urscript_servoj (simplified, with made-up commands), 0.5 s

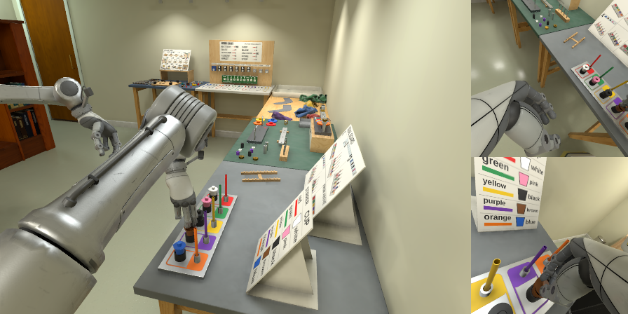R joints 116 4 -123 59 -43 96 -8, 535 84 82, 3 -2 -100, -43 -90 0, 3, tips 17 39 135, 26 60 136, 7 57 135, -11 47 60. L joints 100 115 -106 106 -53 62 -146, 451 417 221, -25 -65 -72, -83 -23 50, 26, tips 15 -30 134, 25 -72 135, 7 -72 135, -11 -43 71. Torso joints 637. Base. Camera 167 -474 579, 65 65 -40, 71 -70 1
right: servoj([2.0303, 0.0614, -2.1550, 1.0349, -0.7520, 1.6706, -0.1354])
right: rq_move(247)
right: set_thumb([0.017, 0.039, 0.135])
right: set_index([0.026, 0.060, 0.136])
right: set_middle([0.007, 0.057, 0.135])
right: set_ring([-0.011, 0.047, 0.060])
left: servoj([1.7462, 1.9985, -1.8560, 1.8480, -0.9294, 1.0857, -2.5472])
left: rq_move(191)
left: set_thumb([0.015, -0.030, 0.134])
left: set_index([0.025, -0.072, 0.135])
left: set_middle([0.007, -0.072, 0.135])
left: set_ring([-0.011, -0.043, 0.071])
set_torso([0.637])
set_base([0.000, 0.000, 0.0000])

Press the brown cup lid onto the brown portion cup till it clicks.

right: servoj([2.0279, 0.0665, -2.1517, 1.0579, -0.7590, 1.6414, -0.1173])
right: rq_move(255)
right: set_thumb([0.017, 0.048, 0.132])
right: set_index([0.024, 0.051, 0.132])
right: set_ring([-0.011, 0.046, 0.060])
left: rq_move(192)
set_base([0.000, 0.000, -0.0001])
